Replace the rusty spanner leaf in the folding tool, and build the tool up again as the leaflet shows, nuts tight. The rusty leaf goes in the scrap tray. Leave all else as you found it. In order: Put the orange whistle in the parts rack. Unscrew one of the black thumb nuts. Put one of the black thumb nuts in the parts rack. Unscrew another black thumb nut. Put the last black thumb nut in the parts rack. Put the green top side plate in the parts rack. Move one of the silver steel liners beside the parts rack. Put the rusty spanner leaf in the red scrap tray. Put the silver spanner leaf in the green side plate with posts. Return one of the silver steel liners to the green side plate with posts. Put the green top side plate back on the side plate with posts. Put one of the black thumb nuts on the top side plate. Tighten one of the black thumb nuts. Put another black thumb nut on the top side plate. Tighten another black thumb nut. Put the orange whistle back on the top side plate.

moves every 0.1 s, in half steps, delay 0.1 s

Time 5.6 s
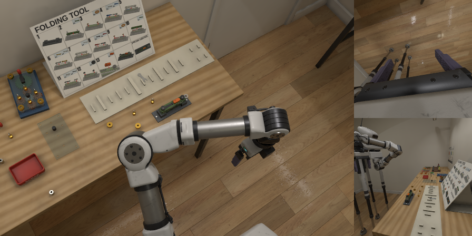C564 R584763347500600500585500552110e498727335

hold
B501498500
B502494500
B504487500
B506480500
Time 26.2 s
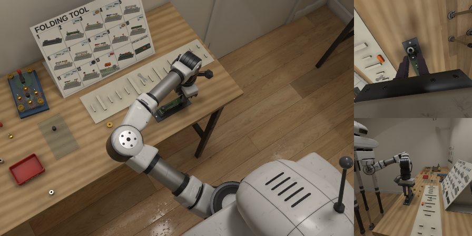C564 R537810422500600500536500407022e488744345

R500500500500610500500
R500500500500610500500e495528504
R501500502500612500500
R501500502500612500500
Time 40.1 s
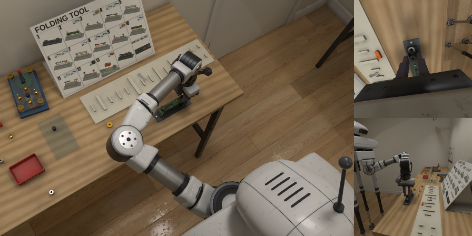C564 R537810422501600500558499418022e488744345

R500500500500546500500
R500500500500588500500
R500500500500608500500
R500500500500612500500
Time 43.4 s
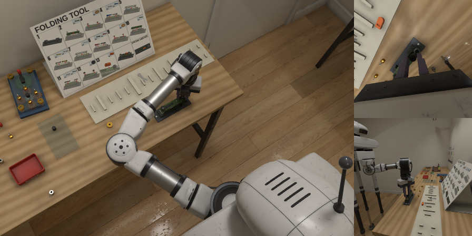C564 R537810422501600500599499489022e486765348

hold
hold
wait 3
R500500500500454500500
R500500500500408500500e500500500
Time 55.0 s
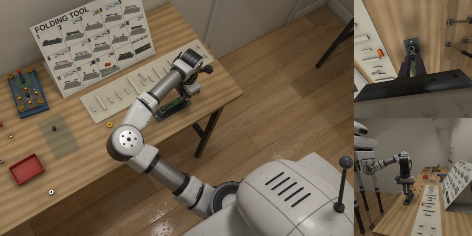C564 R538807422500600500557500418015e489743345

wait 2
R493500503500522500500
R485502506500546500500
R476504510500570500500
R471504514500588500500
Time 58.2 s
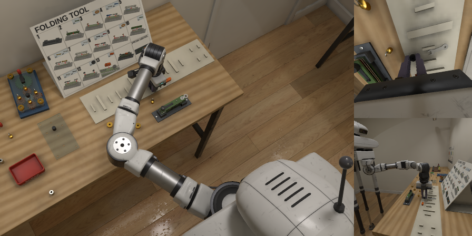C564 R508821435500600500444500583015e486764348

hold
hold
hold
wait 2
R500490500
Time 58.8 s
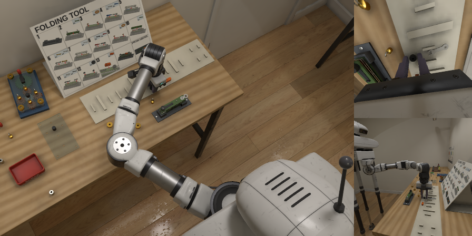C564 R508821435500600500444500583024e486764348

R499478498
R502466495
R505460491500506500503
R509466486500528500500e496490491
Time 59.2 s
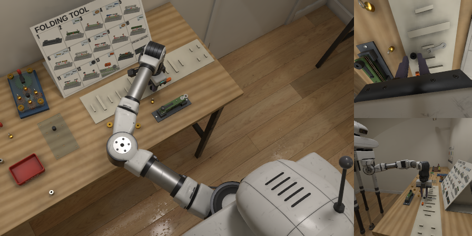C564 R508817435500600500444500583024e486762348

R511476479500554500500e493498488
R513484469500578500500e489498478
R515486462500590500495e486498471
R515488455498594501500e485504472
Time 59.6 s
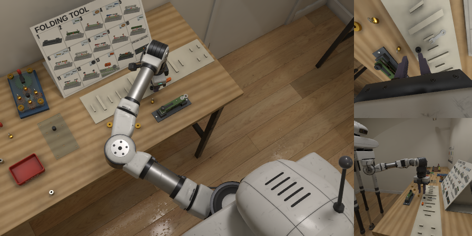C564 R510811430500600501478499598027e484760344

R516486453498596501500
R517492455500596500505
R517494455499596498500
R517490455497596499500
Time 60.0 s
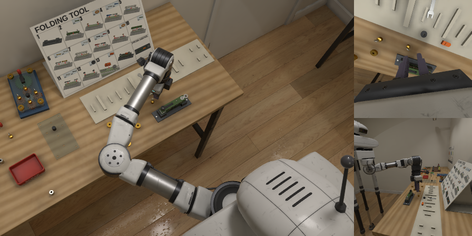C564 R514808419500600501555499583022e480761336

R517490455498594501500
R516492459500584500500
R513496467500570500500e492498475
R507508480498542501500e499484486
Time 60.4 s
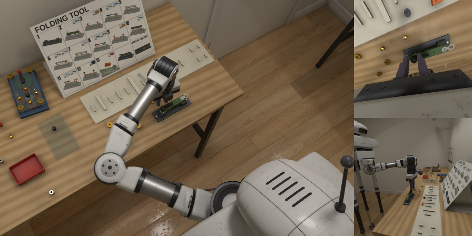C564 R517806412500600501593500538022e478762331

R503518492498516501500e498488490
R501520497e499500496
R499520498499500498478e499502498
Re499504498
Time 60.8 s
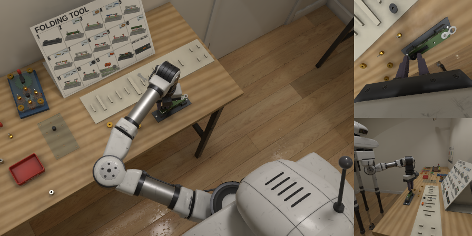C564 R518809409500600500598500519022e478760329

hold
R500500500
hold
hold
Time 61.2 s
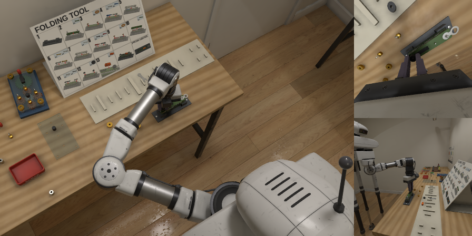C564 R518811409501600500598499519015e478761328

hold
hold
R498502501500454500500
R500502500500410500500
R498502501500392500500
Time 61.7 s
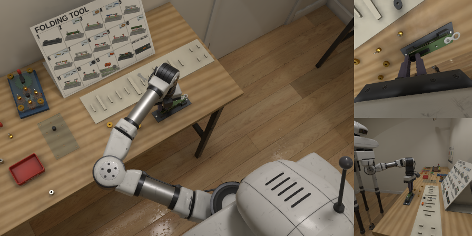C564 R518811409501600500591500540015e478760328

R499502503500390500500
R499502503500390500500
R499500503501392502500
R498502501500392500500
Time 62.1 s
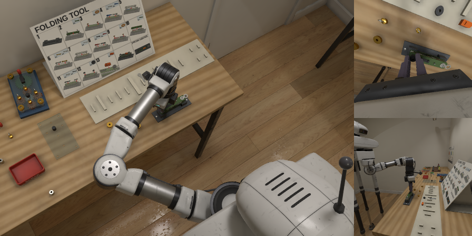C564 R518811408500600500533500594015e478756328

R500502500502392499500
R501502502503392501500
R501502502500392500500
R499502503500390500500e502488499
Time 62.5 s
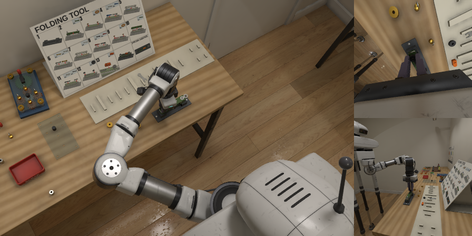C564 R519811408500600500446500584015e479751327

R499502503501390502500
R499502503501392502500
R499502503501392502500
R499502503501392502500
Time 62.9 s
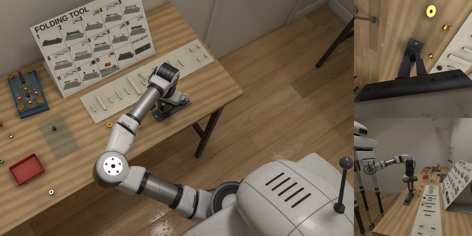C564 R519811408500600499402500518015e480747327

R499502503501392502500
R499502503501392502500
R501502502501392502500
R499502503501392502500e506480500
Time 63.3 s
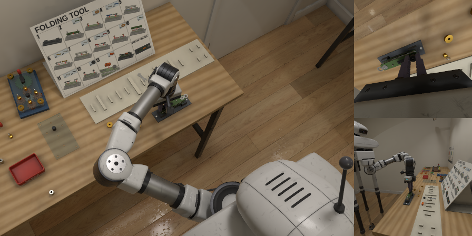C564 R519811408500600499413500450015e481743327

R499502503501392502500e498506501
R497502503501390502500
R499502503501390502500e502492499
R499502503501392502500e498506501
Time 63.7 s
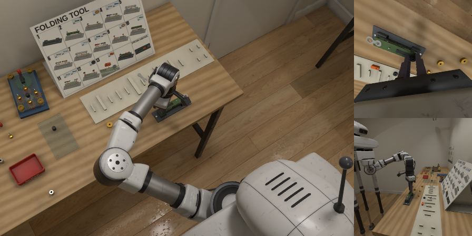C564 R519811409500600499477499403015e482741327

R499502503500392500500
R499502503500392500500
R498502501501398502514e508478499
R498502501501436502507
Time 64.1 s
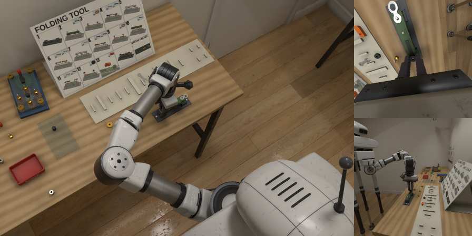C564 R519811409500600499554499416015e483739327

hold
hold
R502500499500500500500
hold
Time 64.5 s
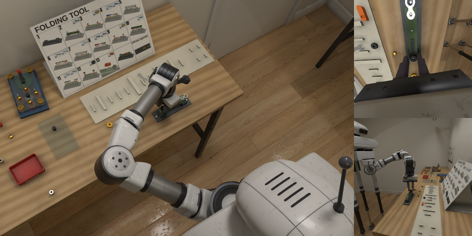C564 R519811409500600500569500428022e483738327

R500500500500508500500
R500500500500546500500
R500498500500588500500
R500498500500608500500
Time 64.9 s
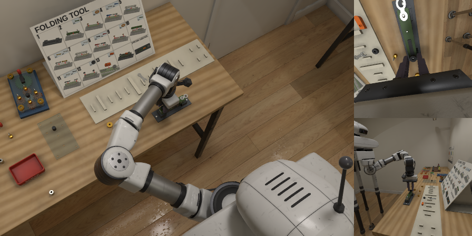C564 R519811409500600499551499414022e483739327

R500500500500612500500
R500502500500612500500
R500502500500610500500
R500500500500610500500
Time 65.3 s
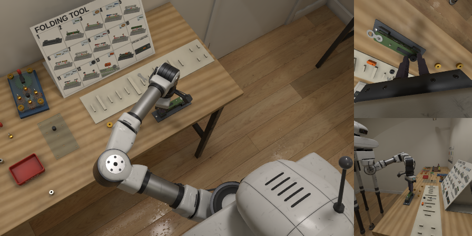C564 R519811409500600500470499405022e481744327

R500500500500612500500
R502500499500612500500e493532503
R502502499500612500500
R500500500500612500500
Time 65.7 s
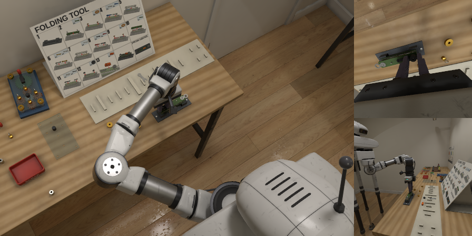C564 R520811408500600500409500458022e479750327

R500500500500610500500
R500500500500610500500
R500500500500612500500
R500500500500612500500
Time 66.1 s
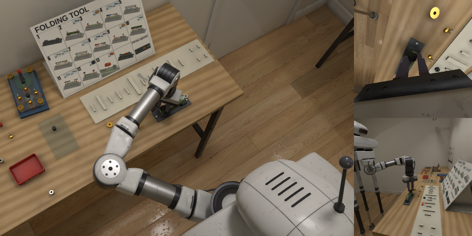C564 R519811408500600500413499549022e478755328

R498500501500612500500
R499498503500612500500
R501498502500610500500
R500500500498610501500e500518506
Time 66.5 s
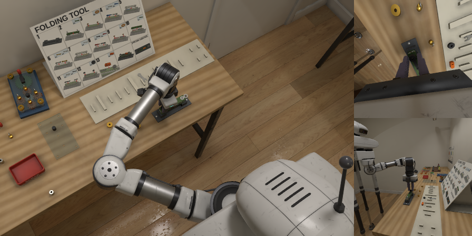C564 R519810408500600501468499595022e478758328

R500502500498612501500
R500502500500612500500
R499498498500610500500
R499498498500610500500
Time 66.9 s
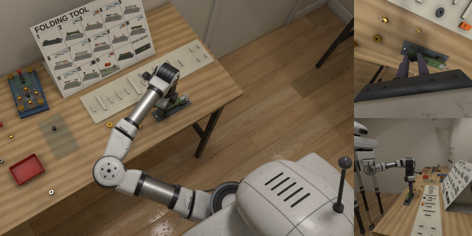C564 R518811408500600500548500588022e478761329

R500500500500612500500
R500502500500612500500
R500502500500604500500
R500500500500566500500
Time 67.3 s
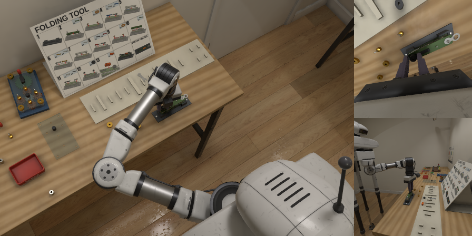C564 R518811409500600500597500524022e478764329

hold
hold
R500500500500500500478
hold
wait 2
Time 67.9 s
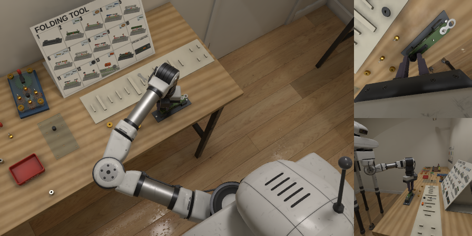C564 R518811409500600500600499504021e478764329

hold
hold
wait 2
R500500500500452500500
R500500500500406500500e500498500
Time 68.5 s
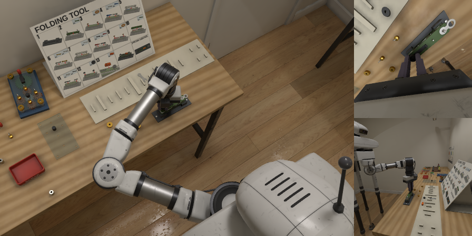C564 R518811409501600500600499504015e478764329

R500500500500390500500
R500500500500390500500
R500498500500390500500
R500498500500388500500
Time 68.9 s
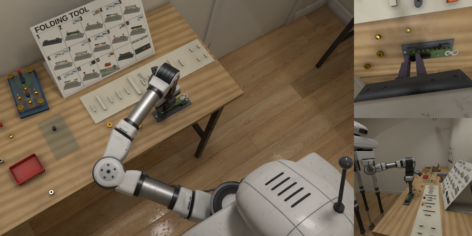C564 R518811408500600500570500572015e478763329

R500500500500388500500
R500500500500388500500
R500500500500388500500
R500500500502388499500
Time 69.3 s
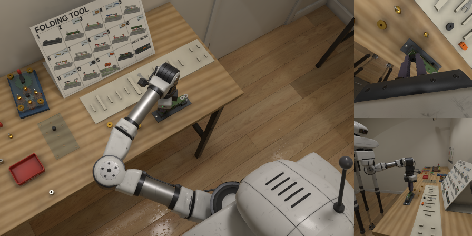C564 R518811408500600500493500600015e478759328

R500500500502390499500e500490496
R500500500500390500500
R500500500500388500500
R500500500500388500500
